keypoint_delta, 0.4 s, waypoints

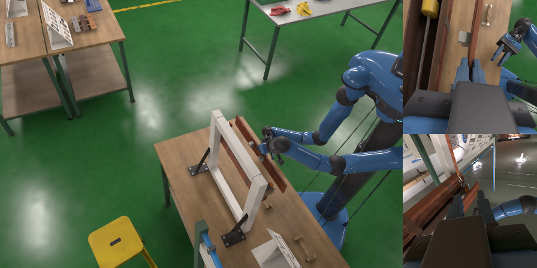R 446 1460 1040, -11 -12 -99, 99 0 -11, 28. L 339 1244 941, -22 82 52, 91 -1 40, 9. Base. Camera 2521, 2 77 64, 100 -3 0

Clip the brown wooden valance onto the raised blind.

R500500500 L478475488491499496508499503 B500500500
